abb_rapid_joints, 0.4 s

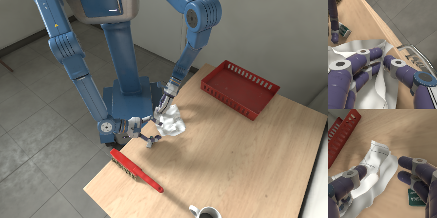R joints 72 -18 41 89 -55 -17, 552 171 53, 2 91 -40, 78 -26 -56, 43, tips 0 -31 146, 12 30 147, -12 30 147. L joints 90 24 112 125 -60 -159, 420 198 33, 54 -53 -66, -83 -18 -53, 0, tips 0 9 147, 12 -8 148, -12 -6 148. Torso joints 689. Camera 997 153 799, -60 6 -80, 13 99 -2
T_ROB_R: MoveAbsJ [72.3,-18.2,40.6,89.3,-55.4,-17.2], vmax, fine, tool0;
T_ROB_R: g_MoveTo 43.4;
T_ROB_R: Set_thumb [0.0,-30.7,145.9];
T_ROB_R: Set_index [11.5,29.9,146.9];
T_ROB_R: Set_middle [-11.5,29.6,146.5];
T_ROB_L: MoveAbsJ [89.6,24.4,111.8,125.4,-60.4,-159.2], vmax, fine, tool0;
T_ROB_L: g_MoveTo 0.0;
T_ROB_L: Set_thumb [0.0,8.9,146.9];
T_ROB_L: Set_index [11.5,-8.1,148.1];
T_ROB_L: Set_middle [-11.5,-5.6,148.3];
Set_torso [688.6];

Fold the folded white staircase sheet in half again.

T_ROB_R: MoveAbsJ [67.4,-19.2,31.7,85.9,-53.9,-8.7], vmax, fine, tool0;
T_ROB_R: Set_thumb [0.0,-30.8,145.9];
T_ROB_R: Set_index [11.5,30.0,146.9];
T_ROB_R: Set_middle [-11.5,29.5,146.5];
T_ROB_L: MoveAbsJ [89.6,24.4,111.7,125.4,-60.4,-159.2], vmax, fine, tool0;
T_ROB_L: Set_thumb [0.0,-6.3,140.0];
T_ROB_L: Set_index [11.5,3.7,143.1];
T_ROB_L: Set_middle [-11.5,7.4,142.5];
